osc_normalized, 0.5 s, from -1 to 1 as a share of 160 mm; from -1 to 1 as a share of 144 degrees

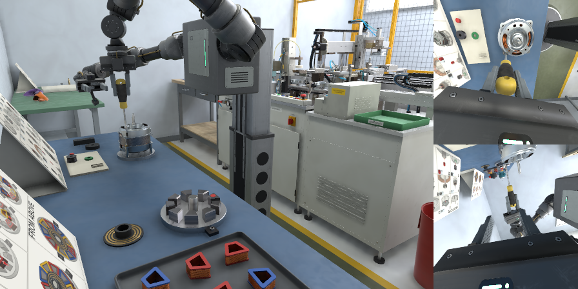R 504 -152 241, -17 98 -6, -98 -17 0, 55. L 442 69 249, -2 0 -100, -98 21 2, 32. Base. Camera 596 1175 390, -40 -87 -30, -91 42 -1

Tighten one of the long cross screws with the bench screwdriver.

[0.000, 0.000, 0.000, 0.000, 0.000, 0.000, -0.01, 0.002, 0.002, -0.001, 0.002, 0.001, -0.395, 1.00, 0.000, 0.000, 0.000]
